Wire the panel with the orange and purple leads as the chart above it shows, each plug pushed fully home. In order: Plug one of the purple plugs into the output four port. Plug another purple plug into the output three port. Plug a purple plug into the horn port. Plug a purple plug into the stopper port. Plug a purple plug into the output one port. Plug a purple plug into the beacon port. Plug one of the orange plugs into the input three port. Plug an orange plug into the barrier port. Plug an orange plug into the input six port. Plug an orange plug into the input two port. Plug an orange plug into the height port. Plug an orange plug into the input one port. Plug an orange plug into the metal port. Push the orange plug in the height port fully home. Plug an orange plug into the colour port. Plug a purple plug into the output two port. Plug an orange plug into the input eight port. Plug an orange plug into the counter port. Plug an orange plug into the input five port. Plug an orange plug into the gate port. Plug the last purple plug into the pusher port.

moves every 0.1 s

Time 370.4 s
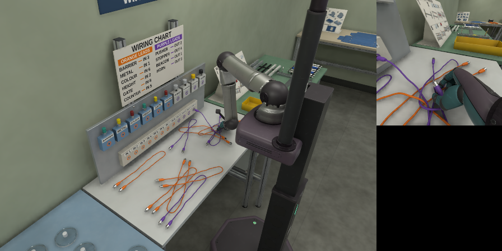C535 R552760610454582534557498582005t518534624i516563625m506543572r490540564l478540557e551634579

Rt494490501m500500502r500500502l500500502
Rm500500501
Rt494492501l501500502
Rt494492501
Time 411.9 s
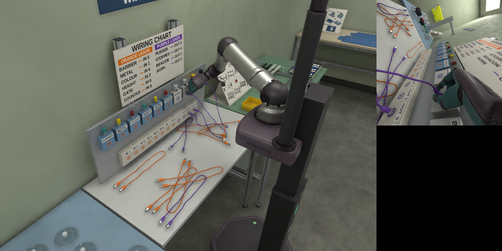C535 R505704625439579511446469421002t516535624i516558626m507545563r490543556l478541551e550615575

R499500500t500498500i500502500
Rt500496500i499504500
Rt499495499i499505499m500500502r500499502l500499502
Rt499495500i499505499m500499505r500496504l501497503
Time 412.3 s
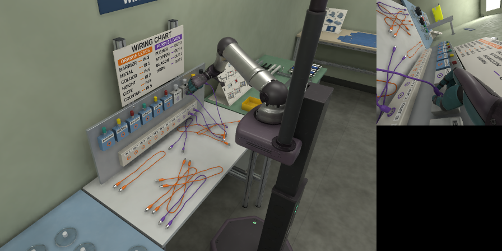C535 R504704625439579511446470421009t516530624i515563625m507545564r490543557l478541552e550615575

Rt499498500i500503500m500499504r500499505l500498505
Ri500501500m500499507r500499503l500499503
Ri500499500r500501504l500500502
R502499498m500500505l501500502
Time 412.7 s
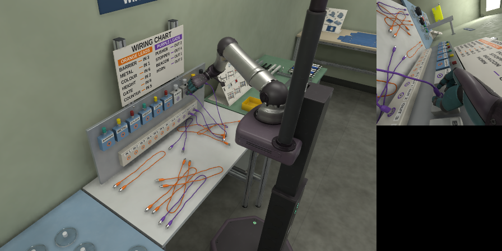C535 R505704625439579511446470421010t515529624i515565625m507543572r490541562l478539556e550615575

R505495495r500501503
R510489490m499500502r500500502
R518482484l500500502
R528478477r500499501
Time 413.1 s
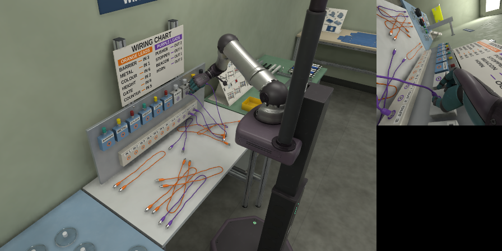C535 R508700622439579511446470421010t515529624i515564625m506543574r490541564l479539558e550611574

R540478469r500499501
R551482461499500500500l500500501
R546491455497504496500r500499501
R527504454494510489500
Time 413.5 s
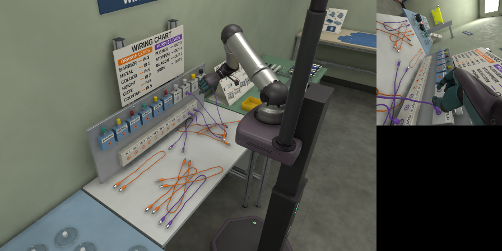C535 R524695609441580512443470423010t515529624i515564625m506543574r490540566l478539560e553599569

R501515457491516483500
R479524464487521480500
R466527470485524479500
R460529473482525479500
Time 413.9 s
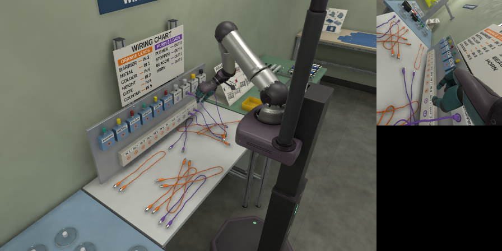C535 R518704597464593510421476444010t515529624i515564625m506543574r490540566l478539560e545593559

R458528474480526481500
R457529474479526483500
R458530474478527486500
R460532473476527488500
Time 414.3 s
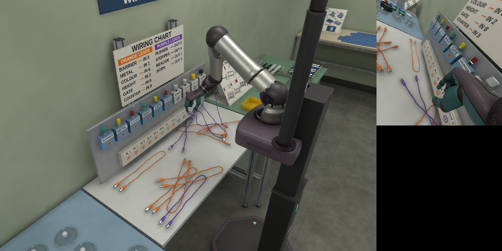C535 R504714588485599493404483477010t515529624i515564625m506543574r490540566l478539560e534595552

R463532474475528490500
R464532475474529492500
R464532477474529495500
R465532477474529498500
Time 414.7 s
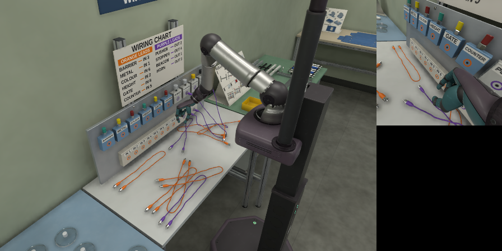C535 R491726578487594468401492514010t515529624i515564625m506543574r490540566l478539560e528603550

R467532479476527500500
R472533482479524502500
R479534487485520502500e492532507
R486536491490515502500
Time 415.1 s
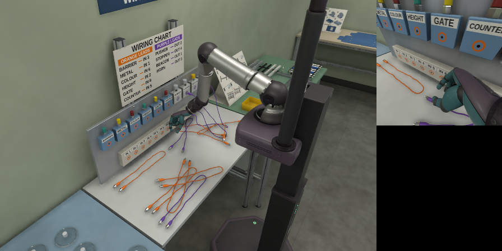C535 R481737572475584451409498542010t515529624i515564625m506543574r490540566l478539560e526614554

R492535495495511502500
R497532498498507501500
R501523500
R501513501500502500500
